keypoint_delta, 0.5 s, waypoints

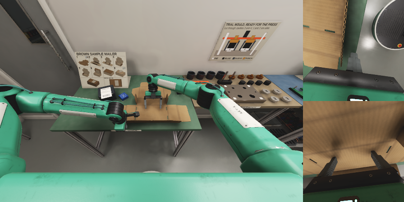R 13 598 476, 1 87 -50, 100 0 2, 100. L -165 583 305, 0 99 14, 0 14 -99, 0. Base. Head 0 48. Camera 616, 0 74 67, 100 0 0

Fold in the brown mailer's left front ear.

R500513496497500497506499498 L488491525500500509500496517 B500500500
